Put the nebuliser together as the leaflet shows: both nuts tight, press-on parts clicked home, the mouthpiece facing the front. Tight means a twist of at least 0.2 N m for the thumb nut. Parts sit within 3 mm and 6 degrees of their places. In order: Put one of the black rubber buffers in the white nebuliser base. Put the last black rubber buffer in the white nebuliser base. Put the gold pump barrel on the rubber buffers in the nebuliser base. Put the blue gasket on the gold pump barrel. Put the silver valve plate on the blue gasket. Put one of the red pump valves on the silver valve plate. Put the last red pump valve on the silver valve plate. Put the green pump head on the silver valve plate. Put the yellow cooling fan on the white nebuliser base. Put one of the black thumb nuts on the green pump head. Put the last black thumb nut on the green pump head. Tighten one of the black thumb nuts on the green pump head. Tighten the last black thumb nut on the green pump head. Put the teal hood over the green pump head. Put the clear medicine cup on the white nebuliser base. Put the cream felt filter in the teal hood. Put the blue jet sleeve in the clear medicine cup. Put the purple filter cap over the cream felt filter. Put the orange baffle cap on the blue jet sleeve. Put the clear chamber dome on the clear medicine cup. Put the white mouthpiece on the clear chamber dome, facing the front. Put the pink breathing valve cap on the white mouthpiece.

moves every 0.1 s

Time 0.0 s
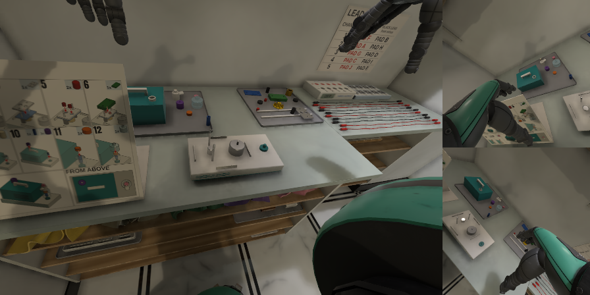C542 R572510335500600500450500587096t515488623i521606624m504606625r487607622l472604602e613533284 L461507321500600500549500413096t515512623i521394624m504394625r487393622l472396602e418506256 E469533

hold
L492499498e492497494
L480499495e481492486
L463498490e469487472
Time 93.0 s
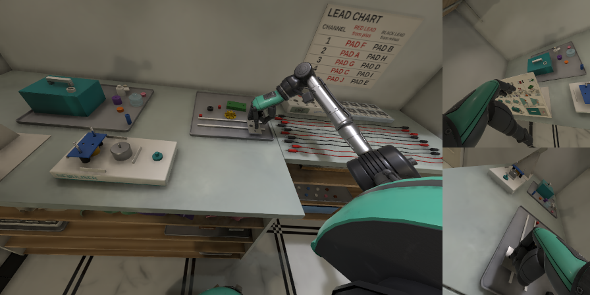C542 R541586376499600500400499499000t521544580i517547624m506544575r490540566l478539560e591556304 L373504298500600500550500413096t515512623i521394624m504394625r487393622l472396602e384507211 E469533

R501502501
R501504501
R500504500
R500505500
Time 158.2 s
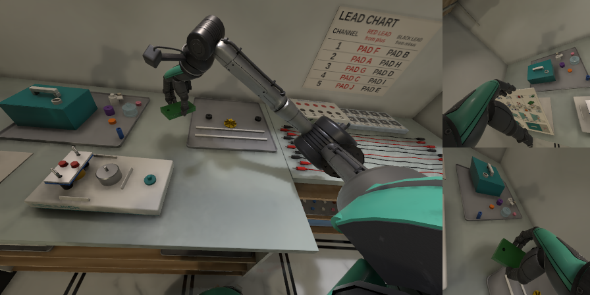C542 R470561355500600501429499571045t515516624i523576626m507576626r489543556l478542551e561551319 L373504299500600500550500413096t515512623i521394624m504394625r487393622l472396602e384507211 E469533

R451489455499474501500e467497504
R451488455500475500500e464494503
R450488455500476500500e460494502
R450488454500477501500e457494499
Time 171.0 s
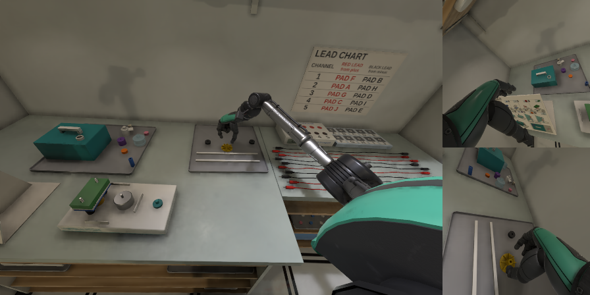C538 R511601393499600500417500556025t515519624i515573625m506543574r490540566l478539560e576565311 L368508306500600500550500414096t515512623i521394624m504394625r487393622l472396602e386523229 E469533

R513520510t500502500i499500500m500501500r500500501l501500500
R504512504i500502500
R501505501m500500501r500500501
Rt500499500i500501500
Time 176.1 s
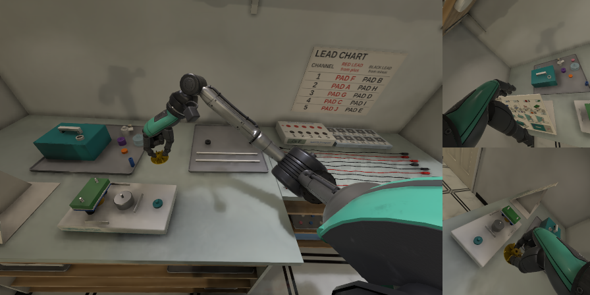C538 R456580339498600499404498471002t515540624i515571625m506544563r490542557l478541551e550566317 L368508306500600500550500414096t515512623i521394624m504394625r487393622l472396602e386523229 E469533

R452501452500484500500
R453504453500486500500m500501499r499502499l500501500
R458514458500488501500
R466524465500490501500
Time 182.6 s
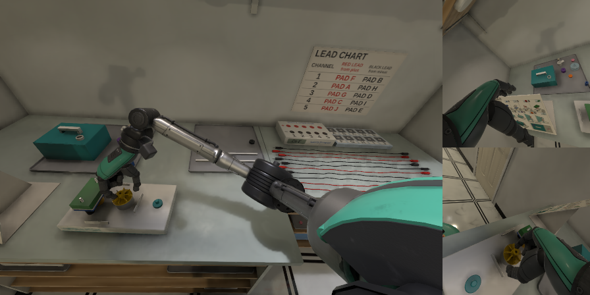C538 R436595318502600494414499450026t515519624i515576626m506544574r490540566l478539560e530571312 L368508306500600500550500414096t515512623i521394624m504394625r487393622l472396602e386523229 E469533

R515477522500507501500i500500499
R529490542500514500500i500498499
R537501554500519500500i500497500
R539507557501523500500
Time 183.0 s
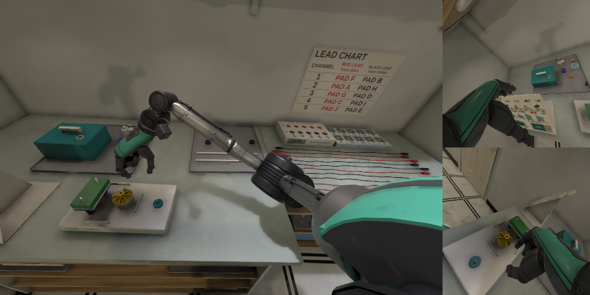C538 R445589332501600494406498465025t515519624i515575625m506544574r490540566l478539560e538569315 L368508306500600500550500414096t515512623i521394624m504394625r487393622l472396602e386523229 E469533

R538510557502526500500
R538510556502529500500
R538511556502530500500
R538511556502531500500
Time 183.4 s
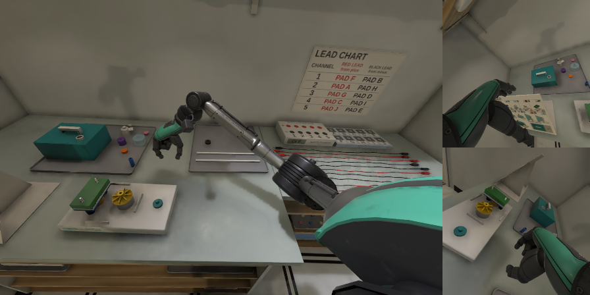C538 R461594356499600496400499504025t515519624i515574626m506544574r490540566l478539560e552570315 L368508306500600500550500414096t515512623i521394624m504394625r487393622l472396602e386523229 E469533

R538510557502531500500
R538510557502530499500
R537510557502528499500
R536511556502526499500
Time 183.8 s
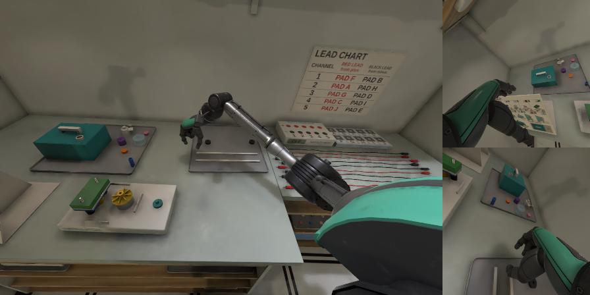C538 R477599380498600498411499545025t515519624i515574626m506544574r490540566l478539560e558568315 L368508306500600500550500414096t515512623i521394624m504394625r487393622l472396602e386523229 E469533

R535512553501523499500
R532513548501518500500
R522515534501512500500
R513515520501507499500
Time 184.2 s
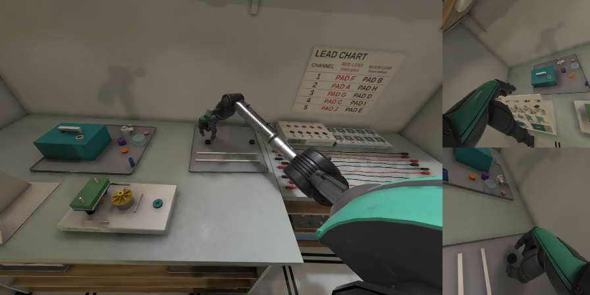C538 R489604399498600499426500567025t515519624i515574626m506544574r490540566l478539560e557566317 L368508306500600500550500414096t515512623i521394624m504394625r487393622l472396602e386523229 E469533

R504511508501503499500
hold
hold
R500500499
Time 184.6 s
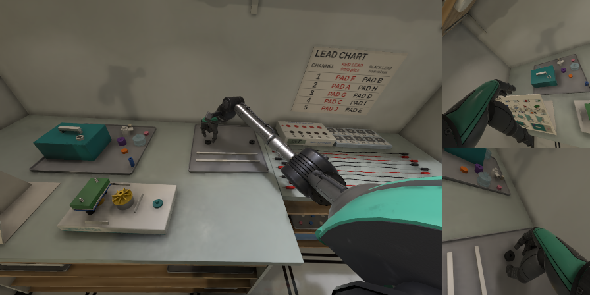C538 R491607401499600499427500569025t515519624i515574626m506544574r490540566l478539560e556566317 L368508306500600500550500414096t515512623i521394624m504394625r487393622l472396602e386523229 E469533

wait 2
R500500500
hold
R500501500
R498505502501500500500
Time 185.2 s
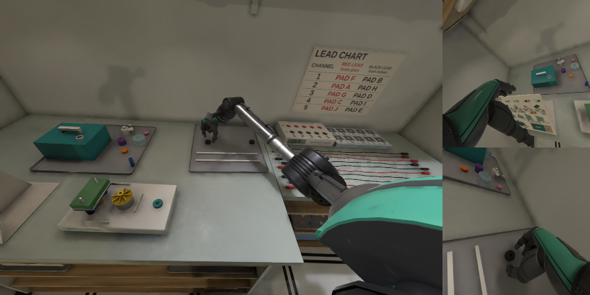C538 R491607401499600499427500569025t515519624i515574626m506544574r490540566l478539560e556566317 L368508306500600500550500414096t515512623i521394624m504394625r487393622l472396602e386523229 E469533

R496510504
R496512503
R498511501
R500508500
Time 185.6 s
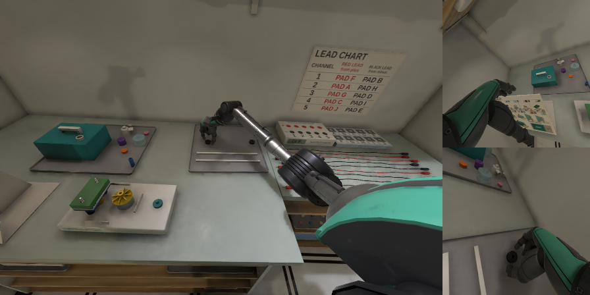C538 R489612402499600500427499569025t515519624i515574626m506544574r490540566l478539560e554567317 L368508306500600500550500414096t515512623i521394624m504394625r487393622l472396602e386523229 E469533

hold
hold
R500500500
hold
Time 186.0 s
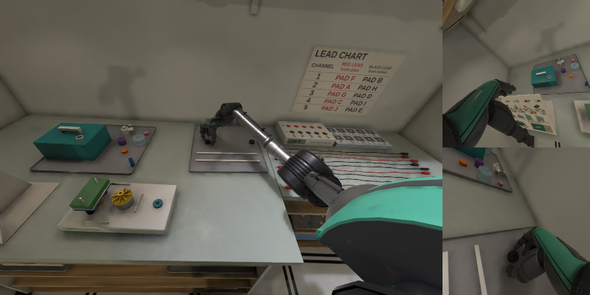C538 R490613402499600500427499569025t515519624i515574626m506544574r490540566l478539560e553567316 L368508306500600500550500414096t515512623i521394624m504394625r487393622l472396602e386523229 E469533

hold
hold
Rt500504500i500494500
hold
Rt500504500i500494500
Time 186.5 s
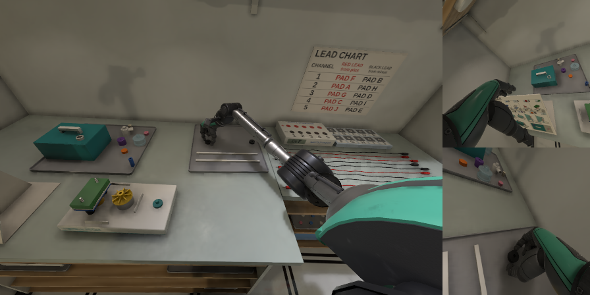C538 R489613402499600500427499569019t515523624i515569626m506544574r490540566l478539560e553567316 L368508306500600500550500414096t515512623i521394624m504394625r487393622l472396602e386523229 E469533

Rt500503500i500494500
Rt499503500i500494500
Rt499503500i500494500
Rt500504500i501493500
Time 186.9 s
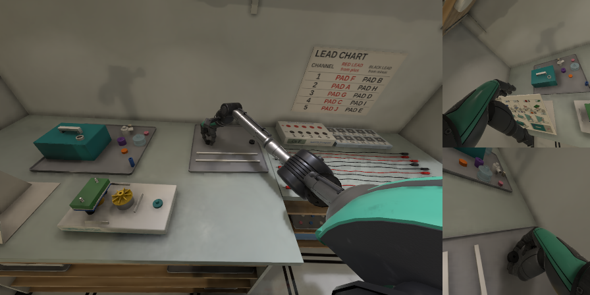C538 R489613402499600500427499569014t515525624i515564626m506544574r490540566l478539560e553567316 L368508306500600500550500414096t515512623i521394624m504394625r487393622l472396602e386523229 E469533

Rt501502500i501496499
Rt501507498i501492497m500500498r500500498l501500498
Rt501511497i501489496m500500497r500500497
Rt501512497l501501497
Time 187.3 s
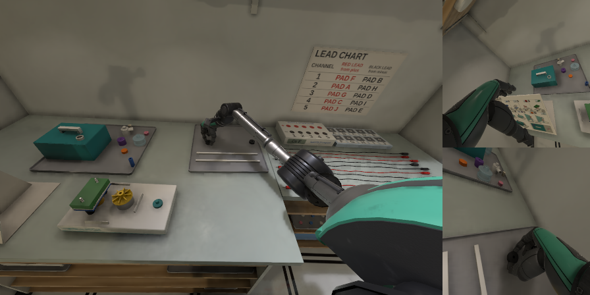C538 R490613402499600500427499569013t515525624i515562625m506544572r490540564l479539558e553567316 L368508306500600500550500414096t515512623i521394624m504394625r487393622l472396602e386523229 E469533

Rt501513497i502489497m500500497r500500497
Rm500500497r500500497l501500497
Rt501510498i502491497m500500497l500500498
Rt500506499i500494498m500500497r500500497l500500498
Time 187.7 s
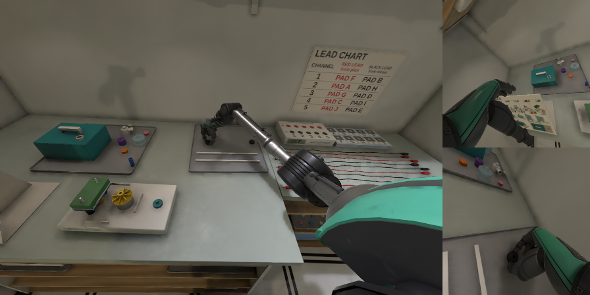C538 R490613402499600500427499569013t515525624i516562625m506544569r490540561l479540555e553567316 L368508306500600500550500414096t515512623i521394624m504394625r487393622l472396602e386523229 E469533

R500493499t500505500i500495499m500500497l500501498
R500481499r500501498
R494467493500498500500t501506499r500502499
R484457483500495500500
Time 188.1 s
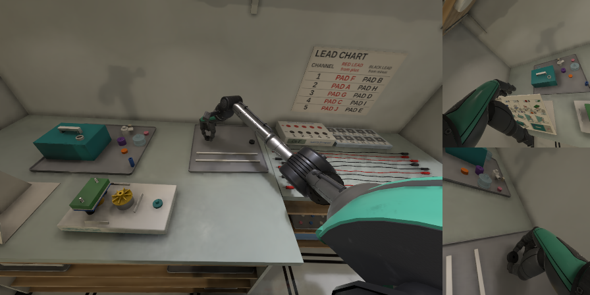C538 R488604400499600500426499567014t515525625i515563626m507544566r490541559l479540553e554566317 L368508306500600500550500414096t515512623i521394624m504394625r487393622l472396602e386523229 E469533

R473458472500492500500i501494498e503493503
R464467463500491500500t501507498i501493498
R459477457500489500500t500509498i501492498m500500499r500501499
R456482455499487500500t501510498i502491498m500501498r500501498l500501499
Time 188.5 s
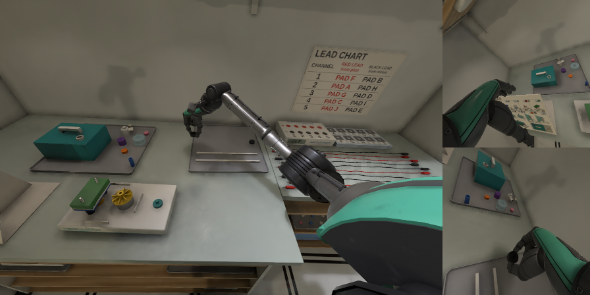C538 R473591385499600501417498556013t515525624i515563626m507544566r490542558l479540553e554565318 L368508306500600500550500414096t515512623i521394624m504394625r487393622l472396602e386523229 E469533

R456484455499487500500t501511498i502490497
R455485454499486500500t501512497i502488496m500501498l500501498
R455485454499485500500t501510498i501489497r499501499
R456485455500485500500t501511498
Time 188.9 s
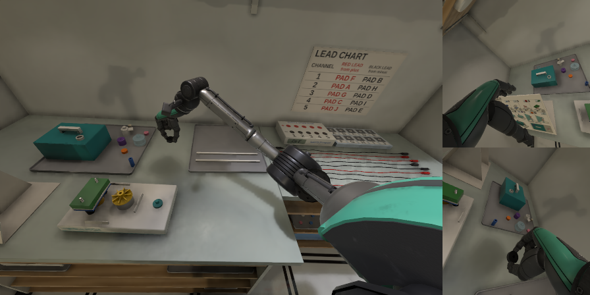C538 R455585366499600500408499538013t515526624i515563626m507545563r490543557l478542551e546565318 L368508306500600500550500414096t515512623i521394624m504394625r487393622l472396602e386523229 E469533

R456485455500486500500t501507498i501493498
R456485455499486500500t501505499i501495499m500499501r500499500l500500501
R456485455499486500500m500499502r500499502
R456486455500486500500l501499502
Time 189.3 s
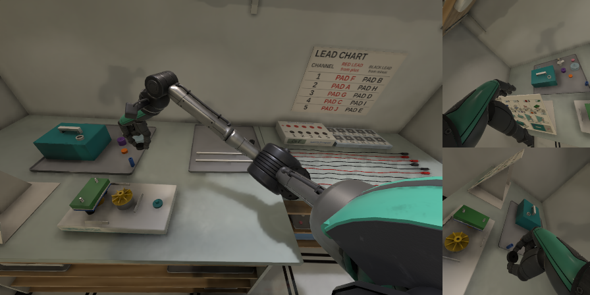C538 R436579348499600500402499519014t515525624i516563626m507544565r490542558l478542552e534564317 L368508306500600500550500414096t515512623i521394624m504394625r487393622l472396602e386523229 E469533

R455487455500487501500m500500502
R455490454499489501500e466490493
R459500458499491500500
R466514465500492500500
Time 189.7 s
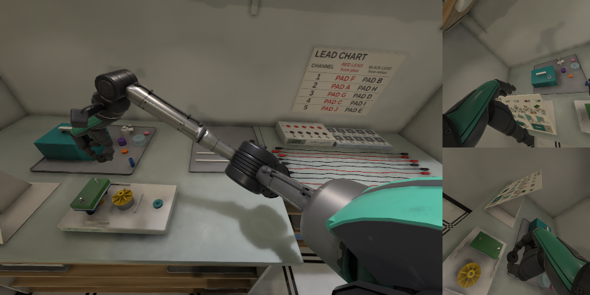C538 R419577330499600499400499504014t516525624i516563626m507544566r490542559l479541553e520560314 L368508306500600500550500414096t515512623i521394624m504394625r487393622l472396602e386523229 E469533

R476525475500494501500t501507499i501492498
R489525488500497501500t501508498i501491497m500500499r500500499
R497518497t501509498i501490497m500500498l500501499
R501509501r500501498
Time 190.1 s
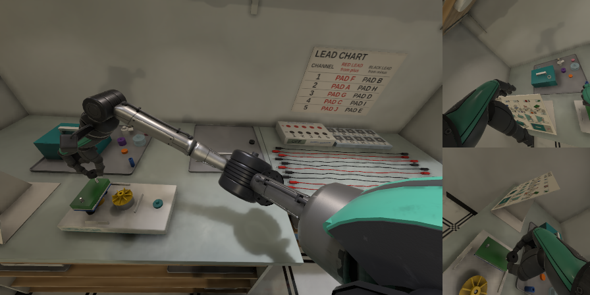C538 R414586325499600499400499500013t516525624i516562626m507544565r490542558l478541553e516564311 L368508306500600500550500414096t515512623i521394624m504394625r487393622l472396602e386523229 E469533

R501503500t500506499i500495499
Ri500496499m500500501r500499500
Rr500499501l501499501
Rm500500502r500499502
Ri501494498
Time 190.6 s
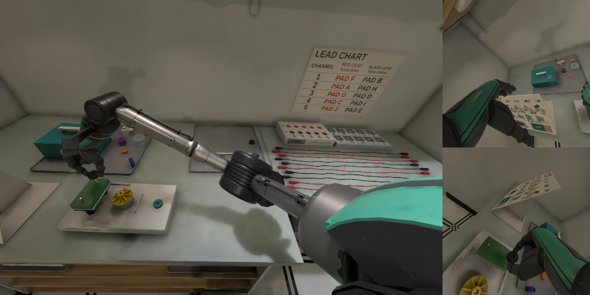C538 R414586325498600499400498500014t515526624i515563626m507544565r490542558l479541553e517564311 L368508306500600500550500414096t515512623i521394624m504394625r487393622l472396602e386523229 E469533

hold
hold
R499500500
R498501501
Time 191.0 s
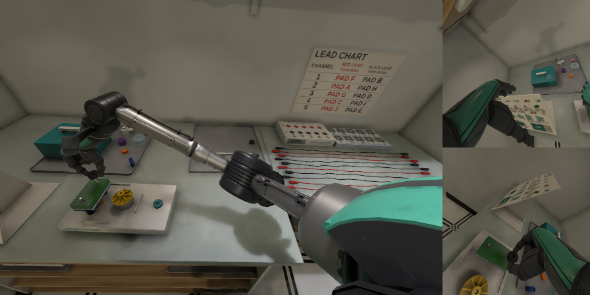C538 R414586325498600499400498500014t515525624i515563625m507544566r490542559l479541553e517564311 L368508306500600500550500414096t515512623i521394624m504394625r487393622l472396602e386523229 E469533

R498501501
R498501501
R498502500499500500500
R499503500
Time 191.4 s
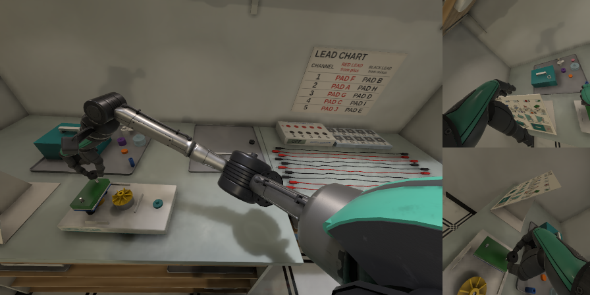C538 R413587325499600498400499500014t515525624i515563625m507544566r490542559l479541553e516564310 L368508306500600500550500414096t515512623i521394624m504394625r487393622l472396602e386523229 E469533

R500503500
R500503500
R500503500
R500502500
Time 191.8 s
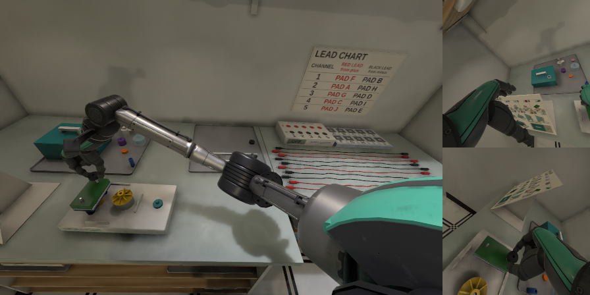C538 R413588326498600498400498500014t515525624i515563625m507544566r490542559l479541553e516565310 L368508306500600500550500414096t515512623i521394624m504394625r487393622l472396602e386523229 E469533

R500502499
R500503499
R500503500
R501503500
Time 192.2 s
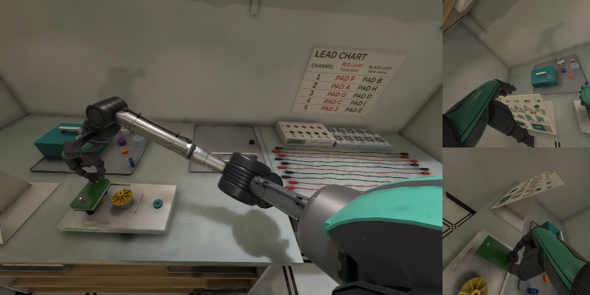C538 R413589326498600498400498500013t515525624i515563625m507544566r490542559l479541553e516565310 L368508306500600500550500414096t515512623i521394624m504394625r487393622l472396602e386523229 E469533

R500504500l500500501
R500505500t501507498i501493498
R500503500t500506499i500495499
R500502499
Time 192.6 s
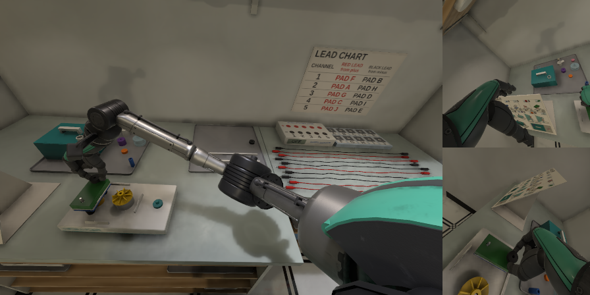C538 R413591325499600498400499500014t515525624i515562625m507544566r490542559l478541554e516566309 L368508306500600500550500414096t515512623i521394624m504394625r487393622l472396602e386523229 E469533

R500502499
R500504500
R500500500t501507499i501494499
Rt501508498i501493498m500500499r500500499l500500499
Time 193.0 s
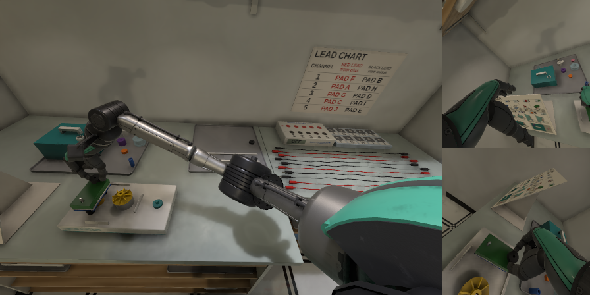C538 R413591326498600498400498500013t515525624i515563625m507544566r490542559l478541554e516566310 L368508306500600500550500414096t515512623i521394624m504394625r487393622l472396602e386523229 E469533

hold
Rr500501498l500501498
Rm500500499
hold
Ri501494499
Rt500504499i500497499
Rt500499500i500500499m500500501
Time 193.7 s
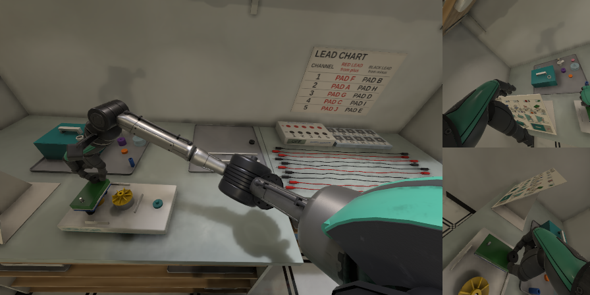C538 R413591325498600498400498500014t515525624i515563625m507544565r490543557l478541552e516566309 L368508306500600500550500414096t515512623i521394624m504394625r487393622l472396602e386523229 E469533

Ri500501500
Rt500498500i500502500
Rt500498500i500502500
Rt500497500i500503500
Rt500494500i500509500m500499503r500498503l500499501
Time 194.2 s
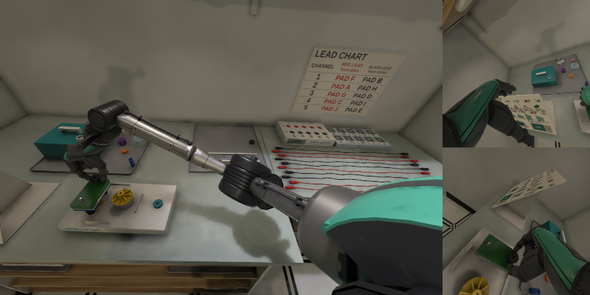C538 R413591325498600498400498500019t515522624i515566625m507544566r490543557l478541552e516566309 L368508306500600500550500414096t515512623i521394624m504394625r487393622l472396602e386523229 E469533

Rt500496500m500499505r500498504l501497503
Rt501499500m499500506r500499503l500499503
Rm499500505r500500502l501498503
R501491500t500501500m500500504r500500502l501500505
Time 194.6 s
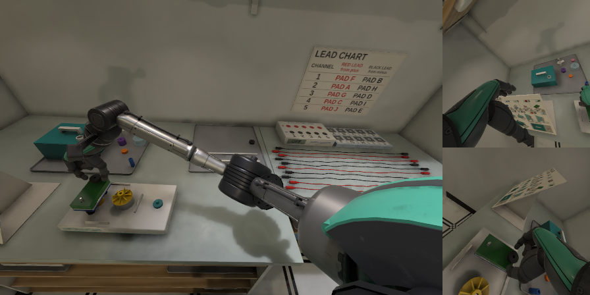C538 R413591325499600498400499500024t515519624i515574625m506543572r490541561l478539556e516566309 L368508306500600500550500414096t515512623i521394624m504394625r487393622l472396602e386523229 E469533

R502478501m500500502
R515475509500503500500m500500501r500500502
R535484521500506500500r500500502
R551497531500510499500r500500502
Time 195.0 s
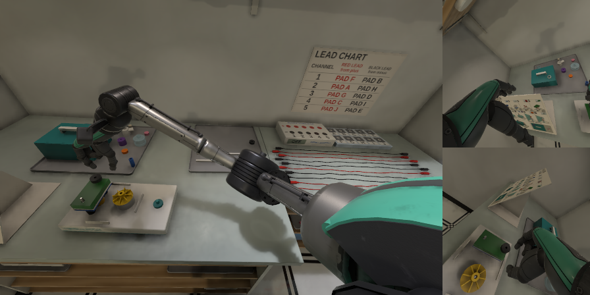C538 R422583331498600499400498506024t515520624i515574625m506543574r490541564l479539559e521565313 L368509306500600500550500414096t515512623i521394624m504394625r487393622l472396602e387523229 E469533

R557504535500512500500r500500502
R558508535500514500500
R557510535500515499500
R557509534500516499500
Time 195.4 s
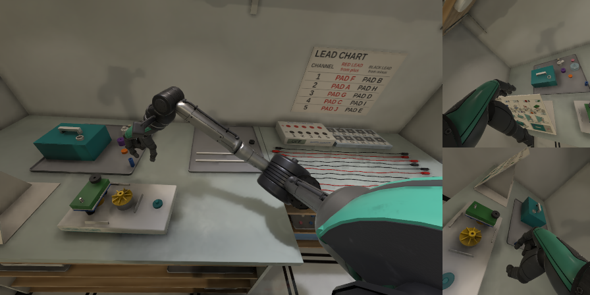C538 R446587346498600499403498526024t515520624i515574625m506543574r490541565l479539559e541570315 L368508306500600500550500414096t515512623i521394624m504394625r487393622l472396602e386523229 E469533

R557509534500518499500
R557509535500519499500
R557509535500519499500
R557509535500519499500
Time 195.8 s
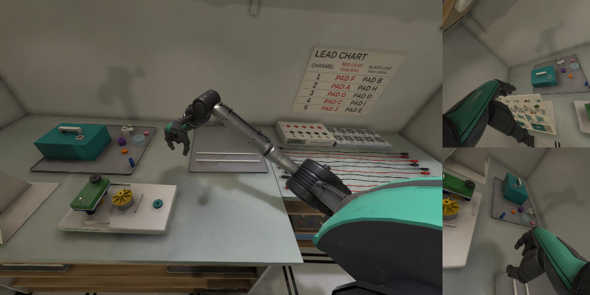C538 R469591360499600499414499550024t515520624i515574625m506543574r490541565l479539559e559571313 L368508306500600500550500414096t515512623i521394624m504394625r487393622l472396602e386523229 E469533

R556509535500520499500
R556509534500520500500
R557509534500520500500
R557509535501519499500
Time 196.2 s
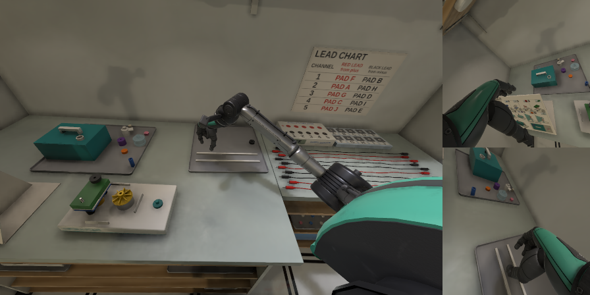C538 R493595375498600499431499573024t515520624i515574625m506543574r490541565l479539559e573570309 L368508306500600500550500414096t515512623i521394624m504394625r487393622l472396602e386523229 E469533

R556508535501519499500
R556508535500518499500e523490494
R557509534500517500500
R557509534500516500500
